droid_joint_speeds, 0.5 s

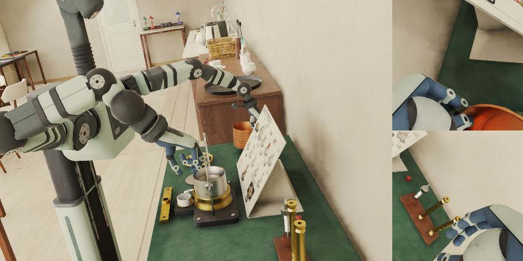R joints 168 71 34 106 65 -21 -79, 455 -367 381, 0 0 -100, 91 42 0, 19, tips 13 23 104, 20 55 105, 5 55 105, -8 34 55. L joints 100 39 -25 45 -43 -32 -27, 514 536 108, -27 8 -96, -91 30 28, 0, tips 13 -33 104, 20 -42 105, 5 -43 105, -9 -36 47. Torso joints 728. Base. Camera 708 -1109 759, -26 90 -34, 96 22 -15

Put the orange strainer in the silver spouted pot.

[0.01, 0.01, 0.00, 0.00, 0.01, 0.00, 0.00, 0.76, 0.000, 0.000, 0.000, 0.000, 0.000, 0.000, 0.000, 0.000, 0.000, 0.000, 0.000, 0.000, 0.33, -0.07, -0.21, 0.20, -0.05, -0.07, 0.01, 1.00, 0.000, 0.000, 0.000, 0.000, 0.000, 0.000, 0.000, 0.000, 0.000, 0.000, 0.000, 0.000, 0.000, 0.000, 0.000, 0.000]
